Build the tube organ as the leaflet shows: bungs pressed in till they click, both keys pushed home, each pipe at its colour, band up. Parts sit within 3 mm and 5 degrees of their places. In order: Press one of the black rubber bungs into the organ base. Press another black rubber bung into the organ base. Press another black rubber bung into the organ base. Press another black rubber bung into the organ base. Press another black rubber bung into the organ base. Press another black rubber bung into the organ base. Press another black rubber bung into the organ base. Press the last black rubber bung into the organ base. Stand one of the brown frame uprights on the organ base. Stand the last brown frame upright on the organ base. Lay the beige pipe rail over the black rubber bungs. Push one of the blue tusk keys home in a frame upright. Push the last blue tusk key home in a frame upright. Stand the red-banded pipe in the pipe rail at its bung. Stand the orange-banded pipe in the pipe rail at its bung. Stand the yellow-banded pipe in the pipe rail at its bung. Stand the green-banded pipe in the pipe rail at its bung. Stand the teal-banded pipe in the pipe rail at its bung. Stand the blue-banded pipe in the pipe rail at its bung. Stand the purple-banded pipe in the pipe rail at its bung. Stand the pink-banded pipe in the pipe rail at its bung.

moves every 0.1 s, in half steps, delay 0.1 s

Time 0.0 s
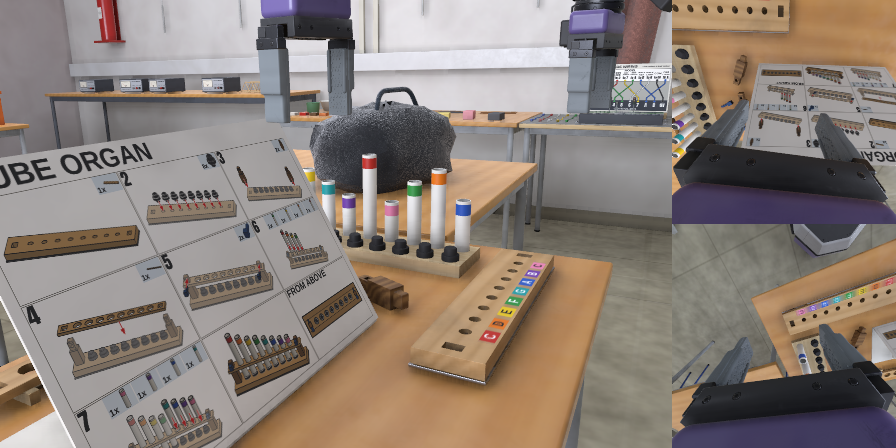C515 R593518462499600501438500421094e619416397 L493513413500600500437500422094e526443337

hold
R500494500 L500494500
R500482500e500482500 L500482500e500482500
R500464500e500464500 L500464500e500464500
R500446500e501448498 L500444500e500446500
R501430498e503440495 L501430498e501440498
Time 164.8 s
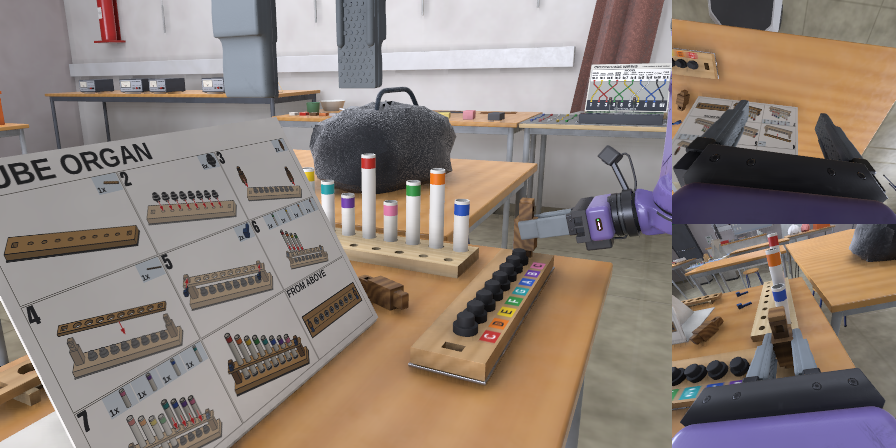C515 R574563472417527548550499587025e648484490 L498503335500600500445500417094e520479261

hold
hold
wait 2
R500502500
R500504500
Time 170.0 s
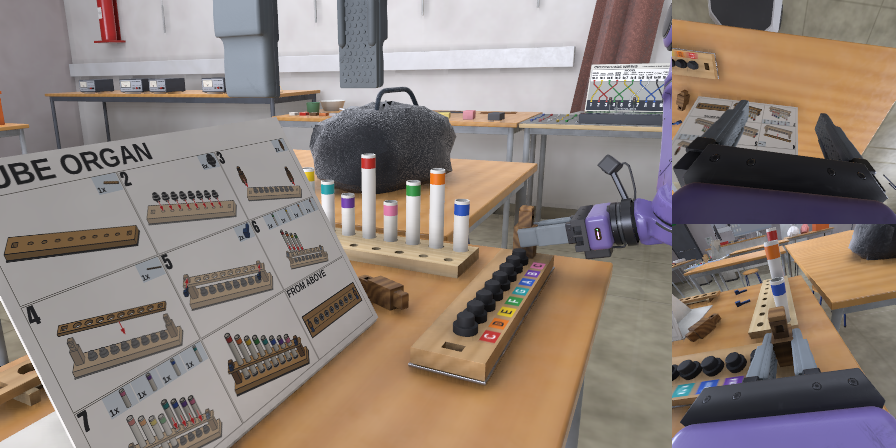C515 R574567472417526549550499587025e644487490 L498503335500600500445500417094e520479261

R495504504
R497504505
R495504507
R497504508
R498504506
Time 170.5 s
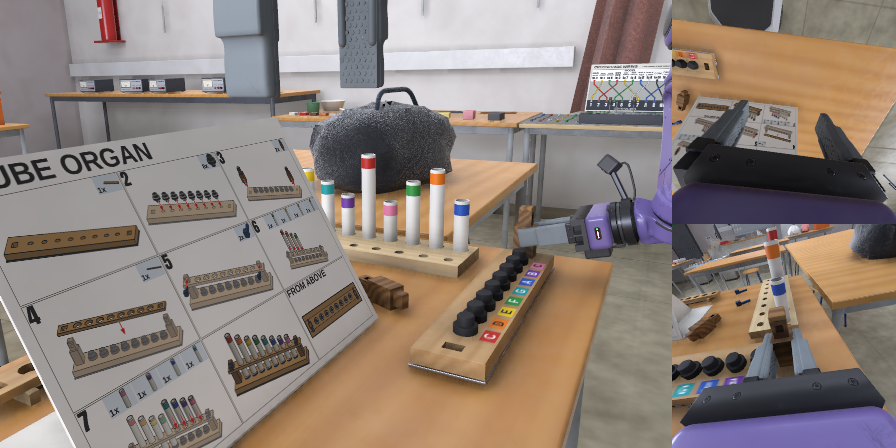C515 R574567472417527548550499587025e645486490 L498503335500600500445500417094e520479261

R500504507
hold
R501506506
R503506507
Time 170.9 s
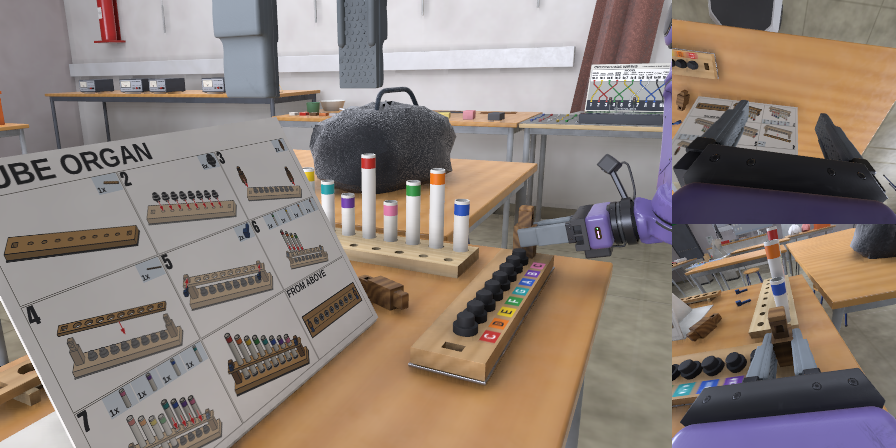C515 R574567472416527548549499587025e645486490 L498503335500600500445500417094e520479260

R502504504
hold
R503506502
R502506501
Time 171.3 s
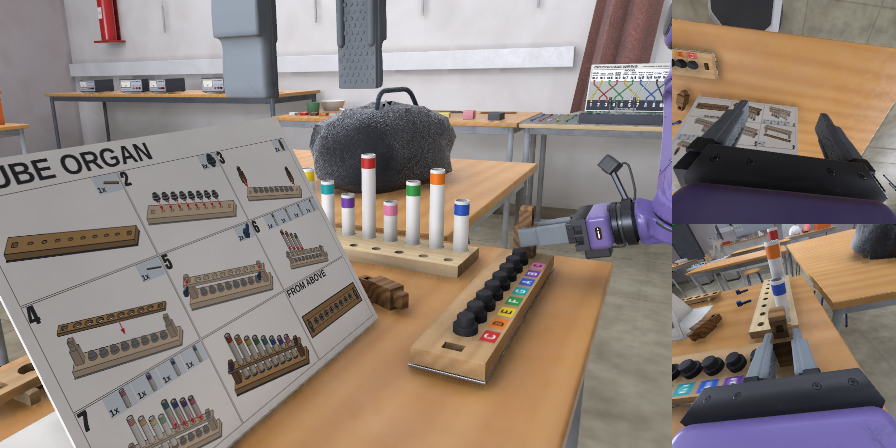C515 R574567472416526548549499587025e645486490 L498503335500600500445500417094e520479260

R503506499
R501504498
hold
R498506499
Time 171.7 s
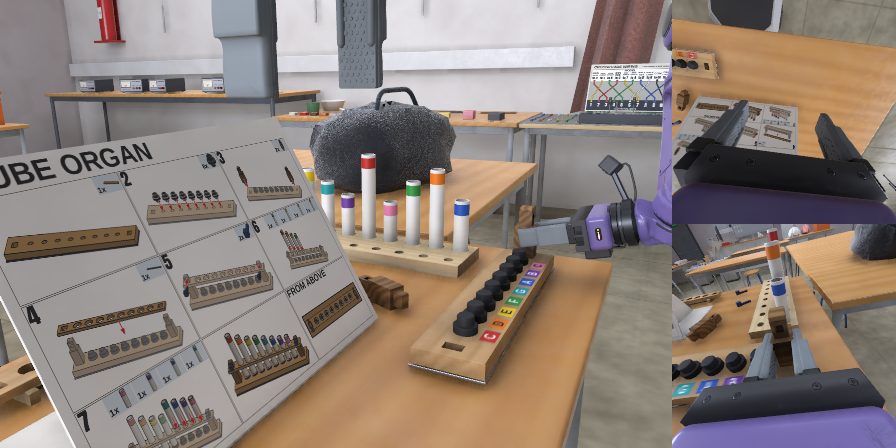C515 R574567472416526548550499587025e644487490 L498503335500600500445500417094e520479260

hold
R497506498
hold
R496504499
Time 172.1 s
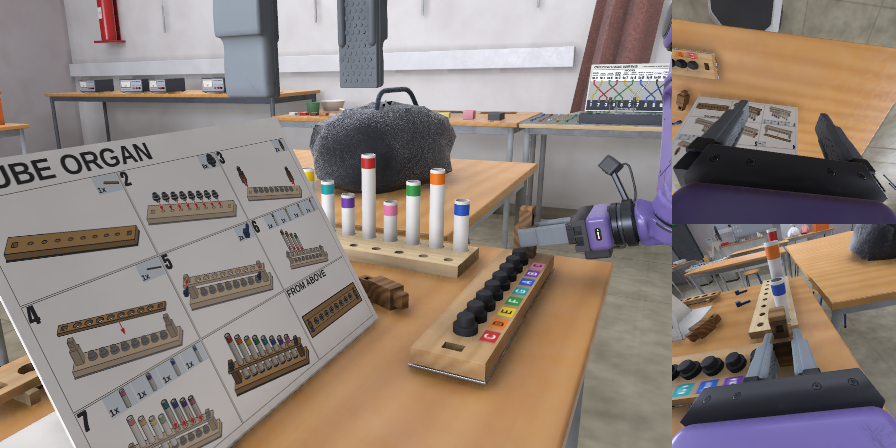C515 R574567472417526549550499587025e644487490 L498503335500600500445500417094e520479261

R494504501
R495506504
hold
R496504502
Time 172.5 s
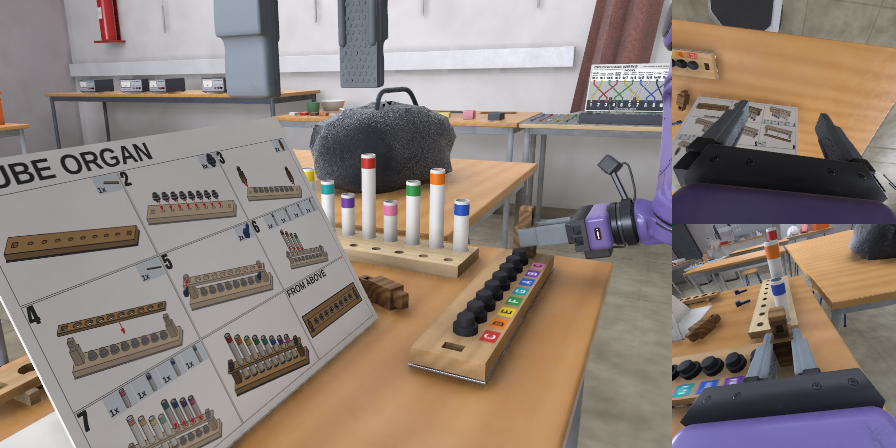C515 R574567472417526549550499587025e644487490 L498503335500600500445500417094e520479261

R497504505
R495504507
R498504506
hold
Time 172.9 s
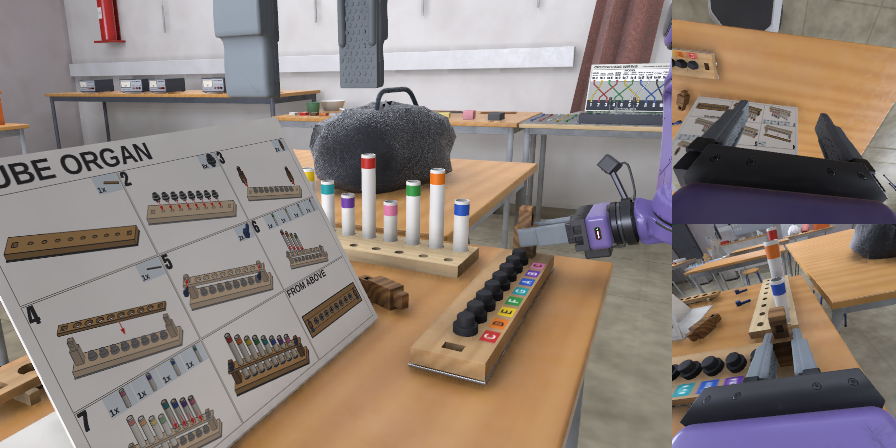C515 R574567472416527548550499587025e645486490 L498503335500600500445500417094e520479260

R499504504
hold
R499506504
R498506503
R498504503
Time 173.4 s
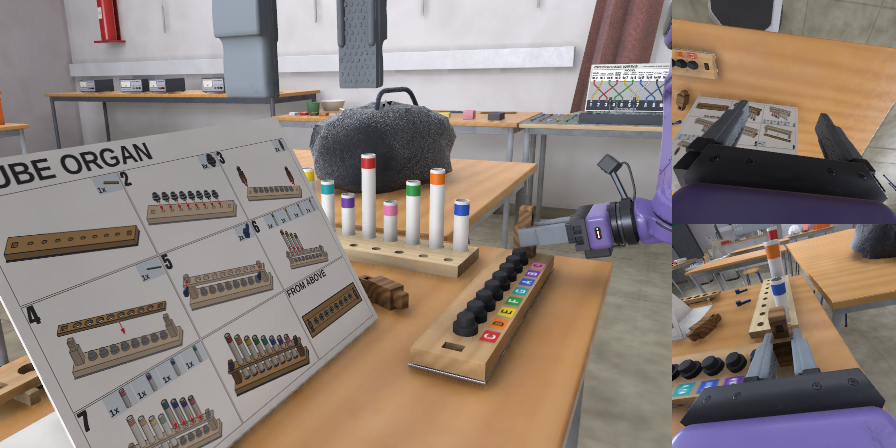C515 R574567472416527548549499587025e645486490 L498503335500600500445500417094e520479260

R499504504
R498506506500504500500
R499506504
R498504503500500500500
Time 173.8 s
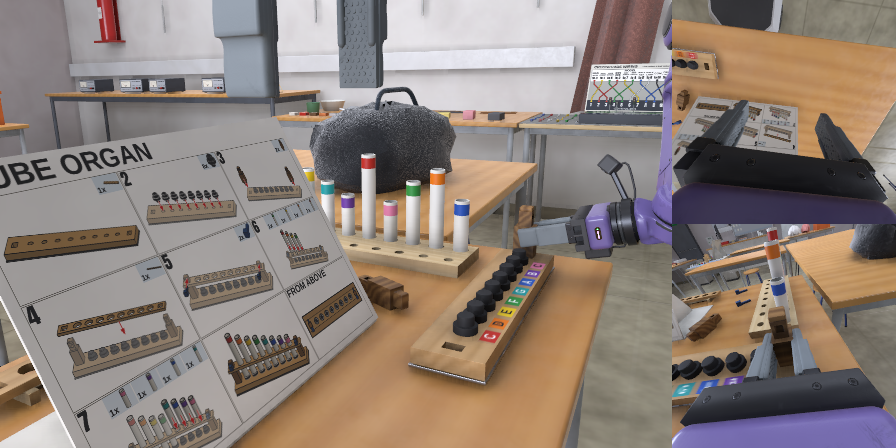C515 R574567472416526548550499587025e644486490 L498503335500600500445500417094e520479260

R498504503499496497500
R498504503499494497500
R498506503
R499506502
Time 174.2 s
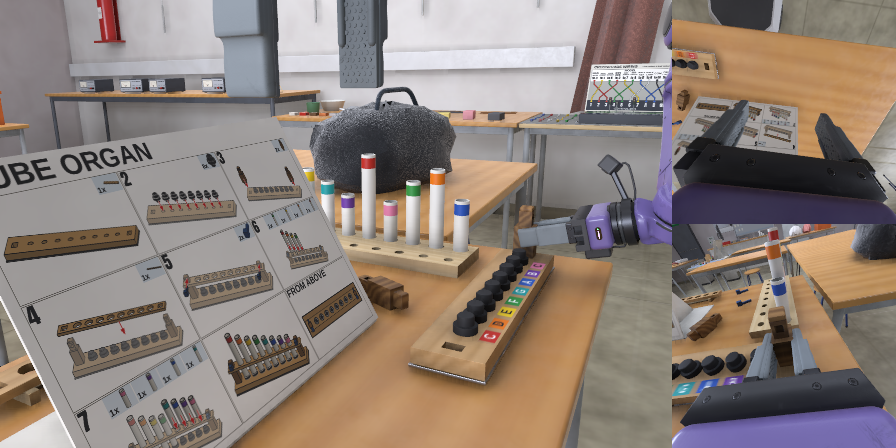C515 R574567472416526547549499587025e645486490 L498503335500600500445500417094e520479261

hold
R500504500
R501504503
R498504503498504499500
R498506503498508499500
